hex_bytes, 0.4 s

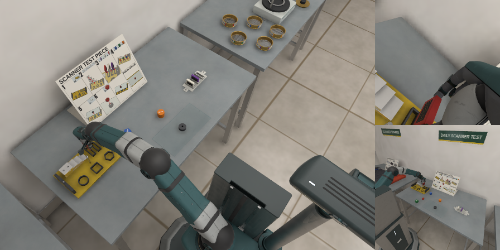R -412 1199 645, 0 100 0, -78 0 62, 30, tips 16 16 124, 15 76 125, 6 45 63. Base. Camera 1301, 4 85 53, 100 -5 0

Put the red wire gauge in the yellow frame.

7F07F189B800800800DA07E380A7FE800800800800800800800800800
